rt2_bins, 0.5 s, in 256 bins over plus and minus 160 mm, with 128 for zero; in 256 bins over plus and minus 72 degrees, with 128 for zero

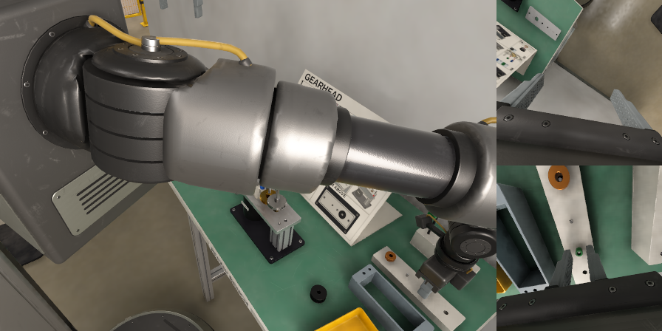R 417 -601 864, 0 0 -100, 91 -40 0, 24. L 583 188 1256, 0 0 -100, 0 100 0, 110. Base. Camera -92 -473 1554, 61 41 -68, 55 -83 0

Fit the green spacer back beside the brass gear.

0 128 129 123 128 128 128 200 128 128 128 128 128 128 0 128 128 128
